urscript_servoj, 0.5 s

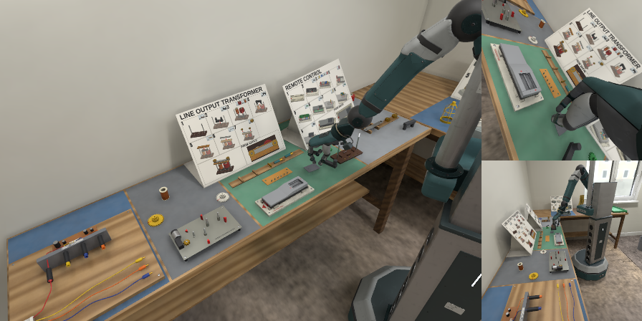R joints -96 38 115 -10 0, -12 542 89, 0 0 -100, -11 99 0, 0, tips 15 35 124, 16 58 125, 6 43 75. Torso joints 646. Base. Camera -866 244 785, 63 48 -61, 57 -82 -6
servoj([-1.6760, 0.6589, 2.0086, -0.1740, -0.0020])
rq_move(255)
set_thumb([0.015, 0.035, 0.124])
set_index([0.016, 0.058, 0.125])
set_middle([0.006, 0.043, 0.075])
set_torso([0.646])
set_base([0.000, 0.000, 0.0000])

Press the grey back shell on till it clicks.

servoj([-1.6730, 0.6600, 2.0081, -0.1746, -0.0044])
set_base([-0.131, 0.010, -0.1539])
